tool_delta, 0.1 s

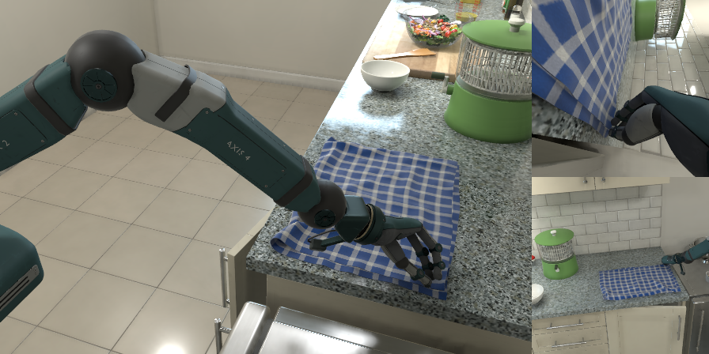R 275 584 593, 55 70 -46, 71 -10 70, 2, tips 15 39 124, 21 56 125, 4 55 125. Camera 1523, 0 55 84, 100 -1 0

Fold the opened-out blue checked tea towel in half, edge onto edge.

R497495497502500493501t500499500i500500500m500500500
